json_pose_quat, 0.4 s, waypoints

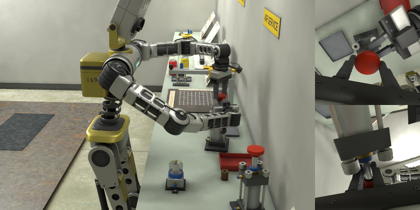R 481 114 213, -23 97 -7, -97 -23 0, 19. L 481 115 263, 0 0 -100, -59 -81 0, 56. Base. Camera 388 -1694 865, -10 93 -34, 99 11 0
{"right": {"position": [0.481, 0.114, 0.213], "rotation": [0.422, -0.575, 0.453, 0.536], "gripper": 0.019}, "left": {"position": [0.481, 0.115, 0.263], "rotation": [0.001, -0.951, 0.310, -0.001], "gripper": 0.056}, "base": [0.000, 0.000, 0.000]}

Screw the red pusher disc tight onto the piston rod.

{"right": {"position": [0.480, 0.114, 0.213], "rotation": [0.423, -0.574, 0.451, 0.537], "gripper": 0.000}, "left": {"position": [0.481, 0.114, 0.264], "rotation": [0.001, -0.967, 0.256, 0.001], "gripper": 0.066}, "base": [-0.001, 0.000, 0.000]}
